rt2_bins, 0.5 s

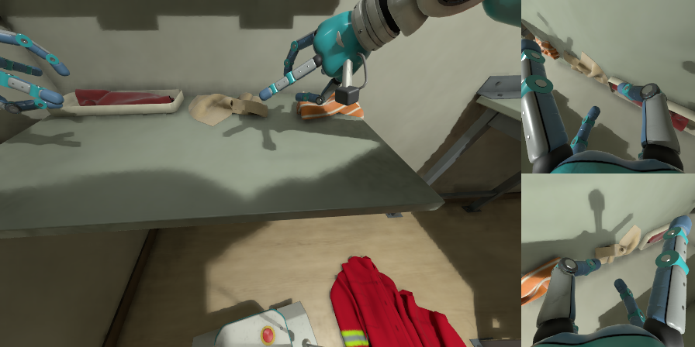R 480 -175 889, 63 39 -67, 58 35 74, 32, tips 0 -23 122, 93 0 111, 0 22 122, -96 0 109. L 539 229 901, 42 -64 -64, -36 53 -77, 40, tips 0 27 123, 96 0 108, 0 -26 123, -96 0 109. Base. Head -15 45. Camera 156 -21 1002, 68 -18 -71, -26 -97 0

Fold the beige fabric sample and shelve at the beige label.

0 174 155 89 118 142 96 198 128 128 130 128 128 128 128 129 130 128 128 128 128 128 128 128 128 128 175 128 128 128 128 128 128 128 128 128 128 128 128 128 128 128 128 128
